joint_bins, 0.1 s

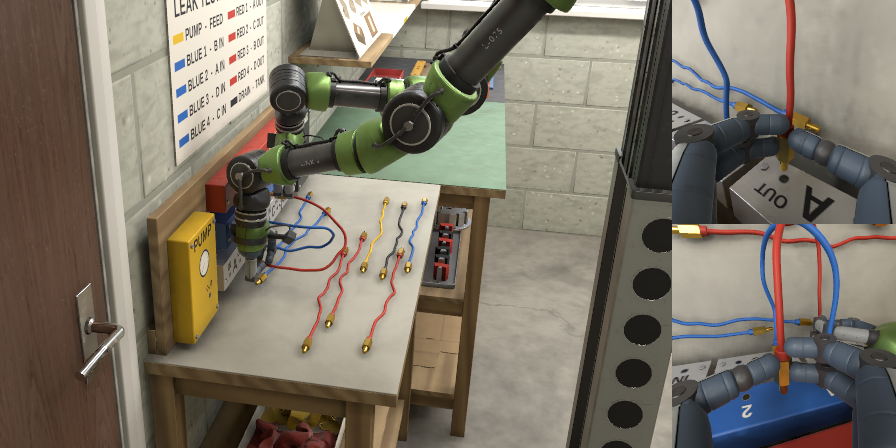R joints -21 24 72 -25 -101 -78, 590 -41 1017, 0 26 -97, -9 96 26, 4, tips 0 -12 126, 12 9 131, -12 10 131. L joints -11 30 42 -6 -71 -80, 610 50 906, -1 -57 -82, 6 82 -57, 2, tips 0 12 128, 12 -5 130, -12 -10 132. Torso joints 837. Base. Camera 184 1411 1614, 18 -90 -40, -98 -21 2

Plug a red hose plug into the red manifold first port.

128 128 128 128 128 128 0 128 128 128 128 128 128 128 128 128 128 131 123 128 130 128 0 128 128 128 128 128 128 128 128 128 128 128 128 128
